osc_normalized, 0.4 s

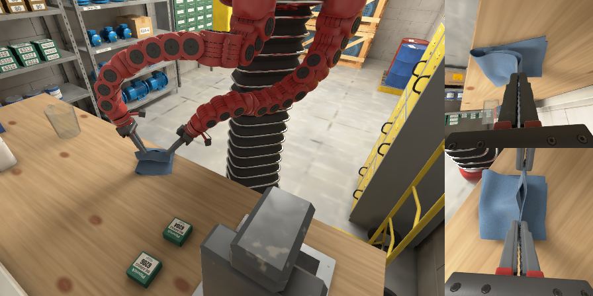R 172 -616 973, 10 33 -94, 98 -22 3, 3. L 195 -513 969, -11 -68 -73, 98 -21 4, 3. Camera 976 -476 1583, -77 19 -62, 22 98 2

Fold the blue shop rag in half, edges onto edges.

[0.077, -0.015, -0.055, 0.036, 0.187, 0.010, 0.90, 0.069, -0.013, -0.059, 0.049, 0.193, -0.003, 0.92]
